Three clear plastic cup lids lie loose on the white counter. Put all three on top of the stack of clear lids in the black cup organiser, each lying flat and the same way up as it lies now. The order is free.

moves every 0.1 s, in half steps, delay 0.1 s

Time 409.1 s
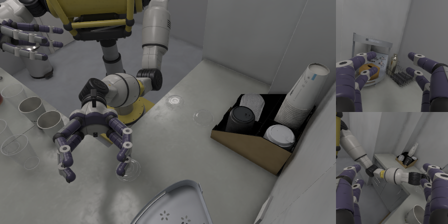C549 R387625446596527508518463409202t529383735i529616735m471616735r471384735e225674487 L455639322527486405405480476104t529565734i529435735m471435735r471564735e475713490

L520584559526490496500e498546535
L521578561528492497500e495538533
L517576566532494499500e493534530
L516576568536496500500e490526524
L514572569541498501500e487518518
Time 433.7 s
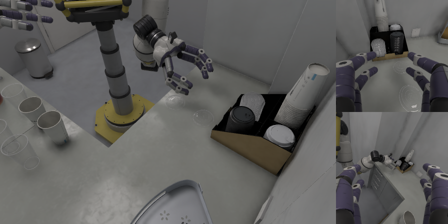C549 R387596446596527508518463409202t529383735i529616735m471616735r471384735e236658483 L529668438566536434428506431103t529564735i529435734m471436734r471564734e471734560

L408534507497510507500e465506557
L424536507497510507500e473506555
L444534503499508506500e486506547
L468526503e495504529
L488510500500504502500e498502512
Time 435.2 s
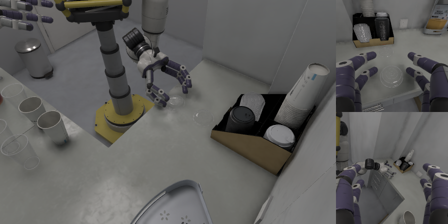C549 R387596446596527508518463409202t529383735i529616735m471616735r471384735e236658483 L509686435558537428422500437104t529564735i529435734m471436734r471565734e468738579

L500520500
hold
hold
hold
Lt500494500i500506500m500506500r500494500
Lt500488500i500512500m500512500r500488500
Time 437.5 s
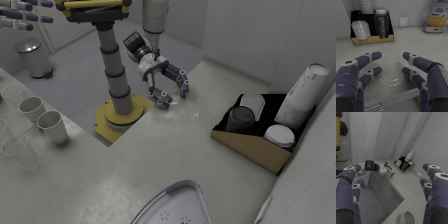C549 R387596446596527508518463409202t529383735i529616735m471616735r471384735e236658483 L509690435558537428422500438069t529547735i529453735m471451735r471549735e469739582

L465500475500514500500m500505499e511500492
L463500476500522502500m500506499e528504499
L465502475500526502500r500496499e541506505
L468502477500528502500m500506499
L470502477500532500500m500507499
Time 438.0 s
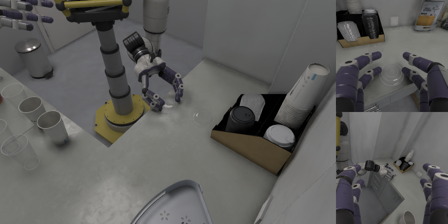C549 R387596446596527508518463409202t529383735i529616735m471616735r471384735e236658483 L501690429548538421415500448069t529548735i529453735m471450735r471549735e472739581

L474502480498532500500
L477502482498530502500r500495499
L475502482500530502500m500508498e573502502
L472502480500532500500e581500497
L474502480500532500500e581498497
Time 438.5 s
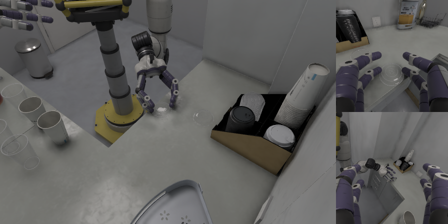C549 R387596446596527508518463409202t529383735i529616735m471616735r471384735e236658483 L492690423526538411404500472069t529548735i529453735m471451735r471549735e487740582

L474500480500532502500e578496493
L472502478500530502500m500508499r500494499e578492491
L474502478500526502500
L472500478500524500500r500493499
L472502478498522500500
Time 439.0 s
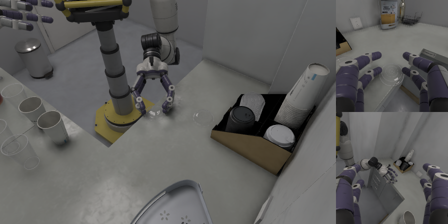C549 R387596446596527508518463409202t529383735i529616735m471616735r471384735e236658483 L484690418503538408400500496069t529548735i529453735m471452735r471549735e505738579

L472502478498516500500
L475502482500510502500m500509498
L477502484500506500500t500506500i500494500m500502499r500499499
L486500490500504500500t500513500i500487500m500493499r500508499
Lm500491499r500510499
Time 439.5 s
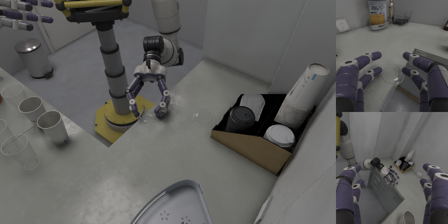C549 R387596446596527508518463409202t529383735i529616735m471616735r471384735e236658483 L477690413492538408400500508071t529549735i529452735m471452734r471549735e510737574

Lm500490500r500511500
L500500500m500493501
L500500500r500503501
Li500499500
L496504501499500494500m500499500
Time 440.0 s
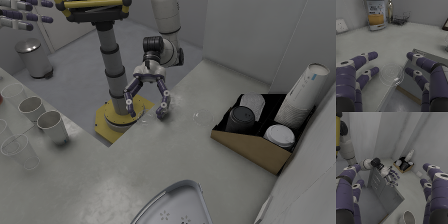C549 R387596446596527508518463409202t529383735i529616735m471616735r471384735e236658483 L476690412492538408400500509094t529560735i529440735m471440735r471561734e510737574

L492506501498500486500e508498501
L488508502497500480500
L488508500499500480500
L488508500499500482500
L490506502500500486500
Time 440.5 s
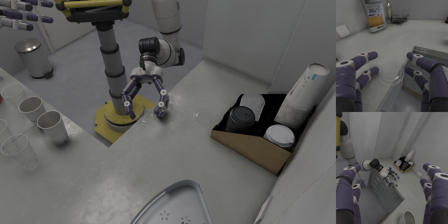C549 R387596446596527508518463409202t529383735i529616735m471616735r471384735e236658483 L475692413496537407401513509095t529560735i529440735m471440735r471561735e511737574

L494504501498500490500
hold
hold
hold
L500500502
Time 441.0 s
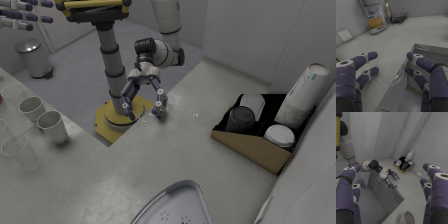C549 R387596446596527508518463409202t529383735i529616735m471616735r471384735e236658483 L473693413500537407402520508095t529560735i529440735m471439735r471561735e511737574

hold
L502500502
Lt500494500i500506500m500506500r500494500
Lt500488500i500512500m500512500r500488500
Lr500488500
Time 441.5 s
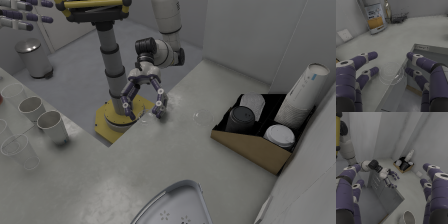C549 R387596446596527508518463409202t529383735i529616735m471616735r471384735e236658483 L474693413499537407402520509094t529559735i529440735m471440735r471560735e511737574

Lt500497499i500505499m500505499r500495499
Lt500499499i500505499m500507499r500493499
Lt500497499i500506499m500511498r500490498
Li500506499
Lr500490498
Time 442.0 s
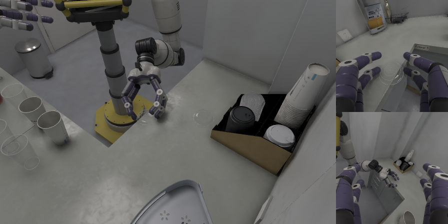C549 R387596446596527508518463409202t529383735i529616735m471616735r471384735e236658483 L474693413499537407402520509069t529548734i529454734m471447735r471554735e511737574

hold
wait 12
L500498500
L500494500
L500490500
L500490500
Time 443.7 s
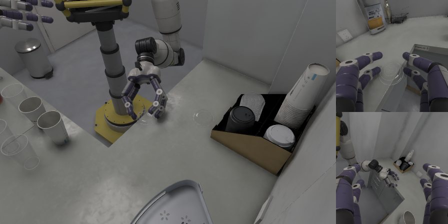C549 R387596446596527508518463409202t529383735i529616735m471616735r471384735e236658483 L474692413499537407402520509065t529547734i529456733m471447735r471553734e511737574

L500492500
hold
hold
hold
L504484501502496500500e497496480
L511466502504492501500
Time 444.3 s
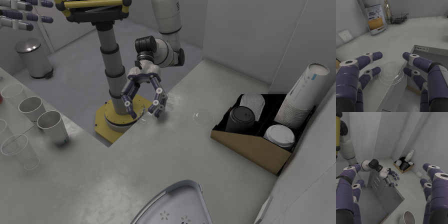C549 R387596446596527508518463409202t529383735i529616735m471616735r471384735e236658483 L474690413499537407402520509065t529547734i529456733m471447735r471553734e511737573

L519454503508484501500
L527456504510476500500
L535458504512468500500
L541462503512464500500e431482418
L543462505512462500500e435476416
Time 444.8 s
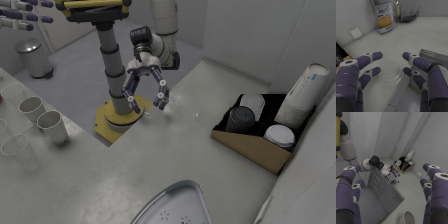C549 R387596446596527508518463409202t529383735i529616735m471616735r471384735e236658483 L480681414513542410402519495065t529547734i529456733m471447735r471553734e501735560

L545466505512462502500e441472417
L550466506512460502500e445466416
L554468505512460502500e448464418
L558468506512460502500e423464428
L562468508511460502500e422462436
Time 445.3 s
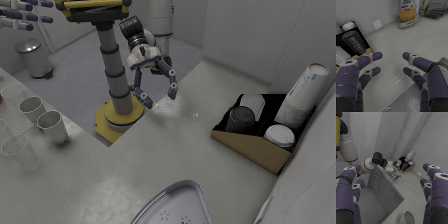C549 R387596446596527508518463409202t529383735i529616735m471616735r471384735e236658483 L494672416539551423408519466065t529547734i529457733m471447735r471553734e487728540

L567468511509460503500e435460440
L573470512507460503500e438460446
L585470512506460501500e460462446
L592466515504462499500e497464446
L598468516500466498500e519472456
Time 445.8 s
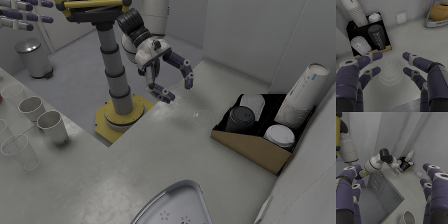C549 R387596446596527508518463409202t529383735i529616735m471616735r471384735e236658483 L514665420559558444423519439065t529547734i529457733m471447735r471553734e471719526

L598472516497472496500e496480474
L600474516497480492500e502490488
L602476515494486489500e532502499
L606480515491490485500e559518512
L606486513489496484500e567526527
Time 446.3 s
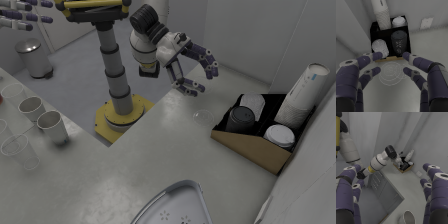C549 R387596446596527507517463409202t529383735i529616735m471616735r471384735e236658483 L540657424571556457438519424065t529547734i529457733m471447735r471553734e475714518

L605490509487502484500e574534542
L604496505487508482500e578538554
L597504498487510484500e573538559
L584510492489510486500e564534556
L562514485492508489500e548524545
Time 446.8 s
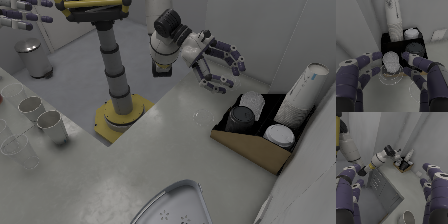C549 R387596446596527507517463409202t529383735i529616735m471616735r471384735e235658483 L568655425576543450439519423064t529547734i529457733m471447735r471553734e493721527

L544518482495506493500e534516533
L522512488497504496500
L510504496
hold
hold
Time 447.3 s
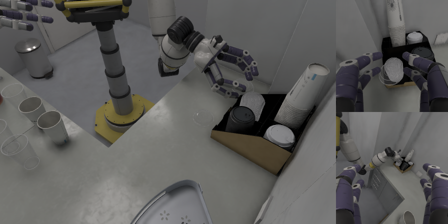C549 R387596446596527508518463409202t529383735i529616735m471616735r471384735e236658483 L578658422575538446437520425064t529547734i529457733m471447735r471553734e500724533

L512500490
L527500477
L537500467498500500500
L537502465
L533506468
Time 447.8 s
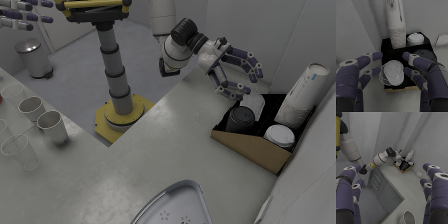C549 R387596446596527508518463409202t529383735i529616735m471616735r471384735e236658483 L582658418575537446437519425064t529547734i529457733m471447735r471553734e502722531

L528512473498502500500e518496499
L517518483e514504510
L511520490e507508515
L503522493e499510516
L502520498498500500500e498510514
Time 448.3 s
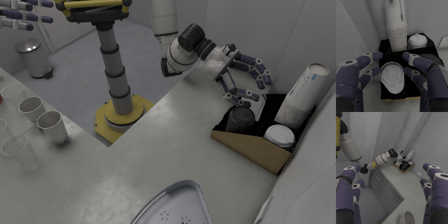C549 R387596446596527508518463409202t529383735i529616735m471616735r471384735e236658483 L589662412575537445436518425064t529547734i529457733m471447735r471553734e505721530

L500518500
L500512500
hold
L500502500m500510498
Lt500502500i500497501m500507499r500493499
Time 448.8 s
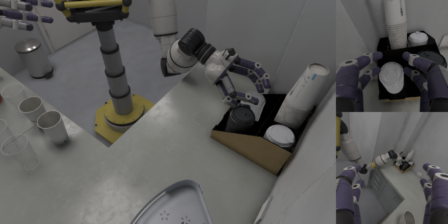C549 R387596446596527508518463409202t529383735i529616735m471616735r471384735e236658483 L589665411575537445436518425064t529547734i529457733m471447735r471553734e505723532

Lt500507501i500491501m500501500r500499500
Lt500509501i500488501m500497500r500503500
Lt500508501i500490501m500497500r500503500
Lt500504500r500503500
hold
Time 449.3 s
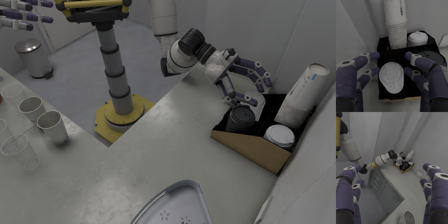C549 R387596446596527508518463409202t529383735i529616735m471616735r471384735e236658483 L589665411575537445436518425085t529556735i529445734m471444735r471556734e505723532

Lr500501500
Li500499500
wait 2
L495488505
L490474512
L481466521
L471468531
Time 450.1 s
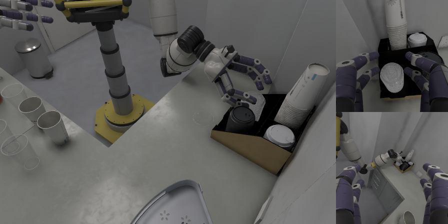C549 R387596446596527508518463409202t529383735i529616735m471616735r471384735e236658483 L587662413575537445436518425087t529556734i529444735m471444735r471557734e504723532

L453478544e481506509
L438488553500500500500t500506500i500494500m500494500r500506500e473516523
L424502553498504500500t500508500i500491500m500492500r500508500e459522535
L414514543499510504500i500492500e453526544
L415522524497518505500i500496500e462528553
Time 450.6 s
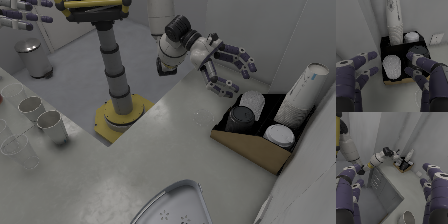C549 R387596446596527508518463409202t529383735i529616735m471616735r471384735e236658483 L571659425573536442434516427099t529563734i529438735m471438735r471562734e498726536

L418530508495526507500e475528559
L428536494495532509500
L441534486495536509500
L448534480495538509500
L454536477495536509500e525516553
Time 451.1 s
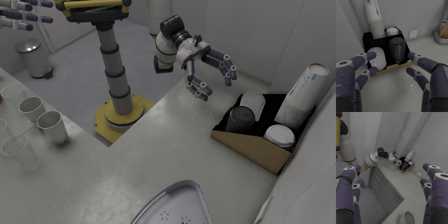C549 R387596446596527508518463409202t529383735i529616735m471616735r471384735e236658483 L552666425553537424416509446103t529564734i529436735m471436735r471564734e492733551

L457536475496536511500e535514549
L463536474495534509500e536512545
L472538478497528509500e534510543
L479538481497524507500e529508540
L488522490e516504526
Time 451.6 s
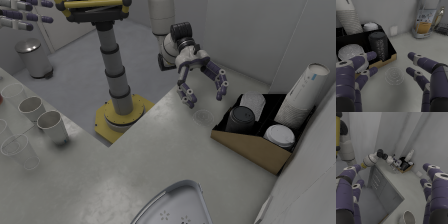C549 R387596446596527508518463409202t529383735i529616735m471616735r471384735e236658483 L541675418528538412404501470103t529564734i529436735m471436735r471565734e499736563

L495510497
L498502500
hold
hold
hold
L500502498
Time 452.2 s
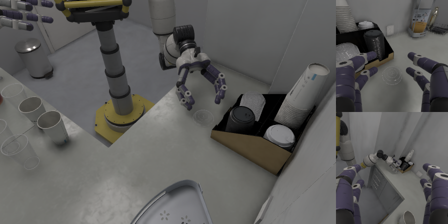C549 R387596446596527508518463409202t529383735i529616735m471616735r471384735e236658483 L539678417524537410403500474103t529564734i529436735m471436735r471565734e501737566

hold
hold
hold
L502514486
L504528473
L504536473
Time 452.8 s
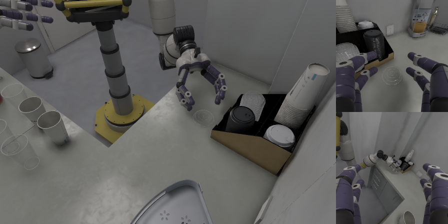C549 R387596446596527508518463409202t529383735i529616735m471616735r471384735e236658483 L540679416524537410403500474103t529564734i529436735m471436735r471565734e500737566

L501538484500502500500
L501534494
L502530498500500500500
L500524498
L500518500
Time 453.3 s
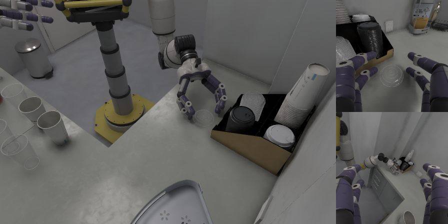C549 R387596446596527508518463409202t529383735i529616735m471616735r471384735e236658483 L540688411523538410403500475103t529564734i529436735m471436735r471565734e499738569

L500512500
hold
hold
L500500500
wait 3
L502498502
hold
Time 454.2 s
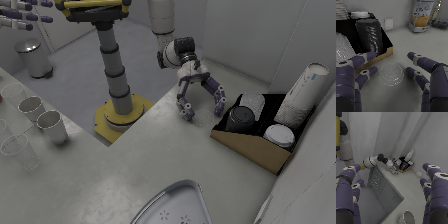C549 R387596446596527508518463409202t529383735i529616735m471616735r471384735e236658483 L540690411523538410403500475103t529564734i529436735m471436735r471565734e498738571

L500500500
hold
hold
Lt500488500i500512500m500512500r500488500
hold
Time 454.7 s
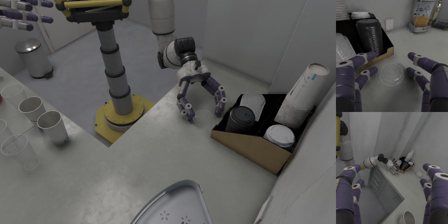C549 R387596446596527508518463409202t529383735i529616735m471616735r471384735e236658483 L540690411523538410403500475103t529564734i529436735m471436735r471564734e498738571

Lt500488500i500512500m500512500r500488500
Lt500499500i500502500m500502500r500498500
Lt500496499i500506499m500506499r500494499
Lt500499500i500501500m500501500r500499500
Lt500496499i500505499m500505499r500495499
Lt500495499i500508499m500508499r500492499
Lt500493499i500510498m500511498r500490498
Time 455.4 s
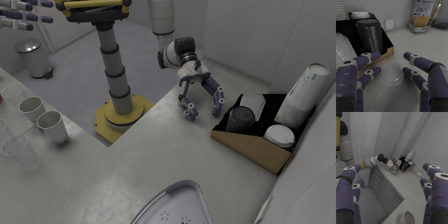C549 R387596446596527508518463409202t529383735i529616735m471616735r471384735e236658483 L540690411523538410403500475074t529550734i529450734m471450734r471550734e498738571

Lr500491499
Lt500495500i500506499m500511498r500489499
Lt500503502i500494502m500501501r500498501
hold
Lt500505501
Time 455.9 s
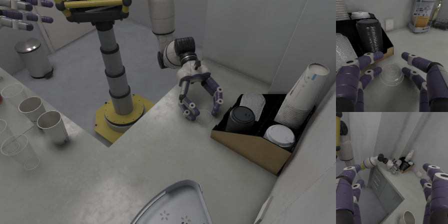C549 R387596446596527508518463409202t529383735i529616735m471616735r471384735e236658483 L540690411523538410403500475062t529544734i529457734m471451735r471549735e498738571

Lm500503500
Lr500497500
hold
Lm500504499r500496500
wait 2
L490500500m500505499r500496499e501500504
L474500500
L451502500500502500500r500495499
L437502500500506500500
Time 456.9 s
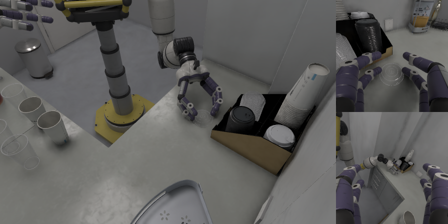C549 R387596446596527508518463409202t529383735i529616735m471616735r471384735e236658483 L538690412523538410403500475070t529548735i529453735m471451735r471549735e497738572

L425500500500510500500m500506499r500495499
L419500501500512500500e482504513
L415502502500516500500
L417502502500520500500m500507499r500495499
L417502500500522502500
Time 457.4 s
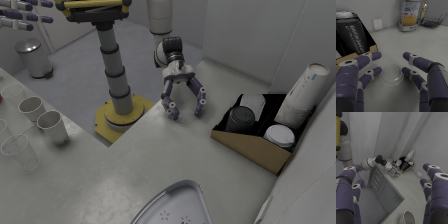C549 R387596446596527508518463409202t529383735i529616735m471616735r471384735e236658483 L518690412516537409401501483070t529548735i529453735m471451735r471548735e490739574

L415502500500522502500r500495499e512502508
L417502500500522500500m500508498
L413502500500522500500
L417502502500520502500m500509498
L427502502500516502500r500494499
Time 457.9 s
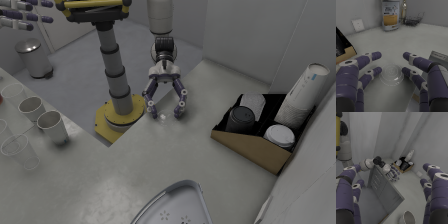C549 R387596446596527508518463409202t529383735i529616735m471616735r471384735e236658483 L496690412500537407400501500070t529548735i529453735m471451735r471548735e490739576

L437502500500512502500
L449502500e490500500
L457502499500504500500e490500500
L464500500500504500500m500509499r500493499
L476500500t500512500i500488500m500496499r500507499
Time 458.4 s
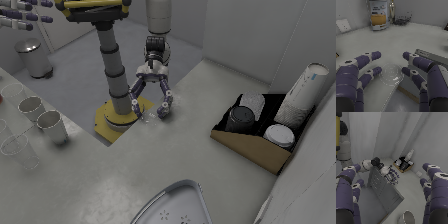C549 R387596446596527508518463409202t529383735i529616735m471616735r471384735e236658483 L480690412493537408400500508070t529548735i529453735m471451734r471549735e485739576

L490502500t500513500i500487500m500493499r500510499
Lm500490499r500511499
Lm500491500r500508500
Lm500494501r500504501
hold
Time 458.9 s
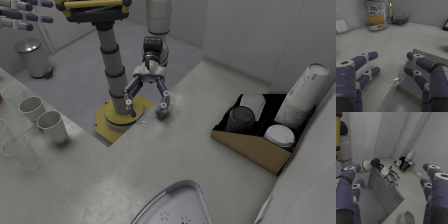C549 R387596446596527508518463409202t529383735i529616735m471616735r471384735e236658483 L476690412492537408400500509095t529560735i529440735m471443734r471559734e484739576

L498500500499500496500
L494504501498500490500
L490506502499500484500
L488508502499500480500
L488508500499500480500
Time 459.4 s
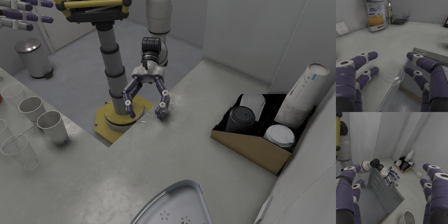C549 R387596446596527508518463409202t529383735i529616735m471616735r471384735e236658483 L475691412494537407401507509095t529561735i529440735m471440735r471561735e484739577

L490508500497500484500
L494504501498500488500
L496502501
hold
hold
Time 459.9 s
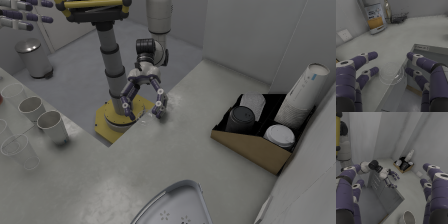C549 R387596446596527508518463409202t529383735i529616735m471616735r471384735e236658483 L474693413500537407402520508095t529561735i529440735m471440735r471561735e485740579

Lt500488500i500512500m500512500r500488500
L498500502
Lt500495500i500504500m500504500r500495500
Lt500501499i500502499m500503499r500497499
Lt500499499i500504499m500508498r500493498
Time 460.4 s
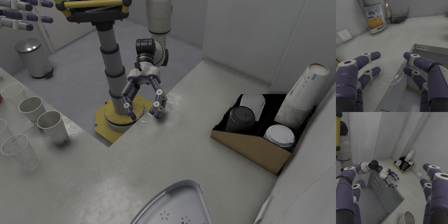C549 R387596446596527508518463409202t529383735i529616735m471616735r471384735e236658483 L473693413499537407402520509077t529551735i529449735m471445735r471555735e485740579

Lt500495499i500508498m500511498r500489498
Li500507499
hold
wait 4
L500498500
L500496500
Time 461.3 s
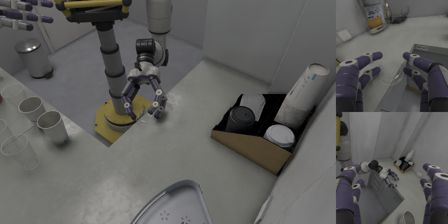C549 R387596446596527508518463409202t529383735i529616735m471616735r471384735e236658483 L473693413499537407402520509066t529548734i529456733m471446734r471553734e485740579

L500492500
L500488500
hold
hold
hold
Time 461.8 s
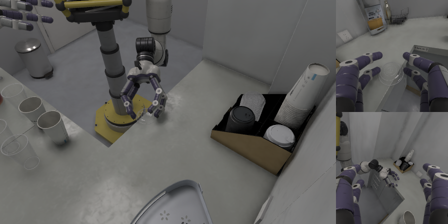C549 R387596446596527508518463409202t529383735i529616735m471616735r471384735e236658483 L473691413499537407402520509066t529548734i529456733m471446734r471553734e484739578

L506482501500498500500
L515462504500496500500e499494472
L530446507500490500500e491492461
L546442510500484500500e481490457
L563442516502476500500e472490454
